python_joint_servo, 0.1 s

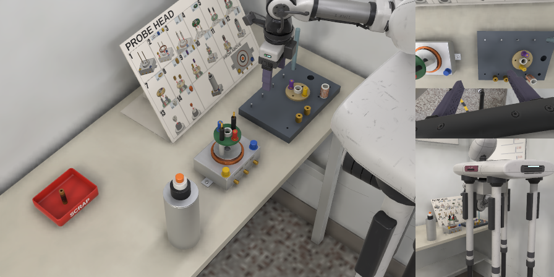R joints 81 96 -77 122 -78 97 23, 616 -136 184, 0 0 -100, 33 -94 0, 80. Torso joints 686. Base. Camera -97 766 1258, 48 -45 -76, -70 -72 -1
arm.servo_j([1.422, 1.677, -1.347, 2.124, -1.360, 1.700, 0.393])
arm.gripper.move(0.080)
torso.move(0.686)
base.move(0.000, 0.000, 0.000)

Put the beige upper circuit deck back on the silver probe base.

arm.servo_j([1.483, 1.636, -1.389, 2.058, -1.430, 1.702, 0.132])
